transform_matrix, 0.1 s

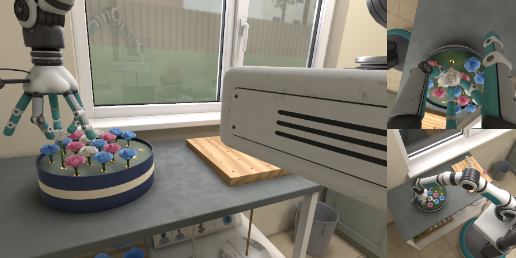R 610 308 186, 1 -1 -100, 75 -66 1, 38, tips 0 -27 146, 96 -31 142, 16 22 146, -16 22 147, -96 -31 142. Base. Camera 8 370 347, 76 -59 -28, -61 -79 3
matrix: 0.656 0.754 0.007 0.610 0.755 -0.656 -0.012 0.308 -0.004 0.013 -1.000 0.186; gripper: 0.038; thumb: 0.000 -0.027 0.146; index: 0.096 -0.031 0.142; middle: 0.016 0.022 0.146; ring: -0.016 0.022 0.147; little: -0.096 -0.031 0.142
base: 0.000 0.000 0.000

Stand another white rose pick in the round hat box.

matrix: 0.656 0.755 0.007 0.610 0.755 -0.656 -0.011 0.307 -0.004 0.013 -1.000 0.179; gripper: 0.024; thumb: 0.000 -0.020 0.144; index: 0.096 -0.031 0.143; middle: 0.012 0.018 0.143; ring: -0.013 0.016 0.145; little: -0.096 -0.031 0.143
